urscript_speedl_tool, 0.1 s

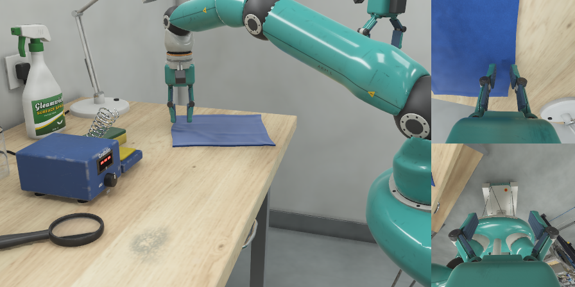R 399 184 1133, 0 100 0, 88 0 47, 96. L -85 347 1120, 1 100 0, -100 1 -4, 28. Camera 1270, 0 35 94, 100 0 0

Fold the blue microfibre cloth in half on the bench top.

speedl(in_tool([0.000, 0.000, 0.000, 0.00, 0.00, 0.00]), a=5) # right
rq_move(0) # right
speedl(in_tool([-0.009, 0.012, 0.066, 0.00, 0.00, 0.00]), a=5) # left
rq_move(182) # left
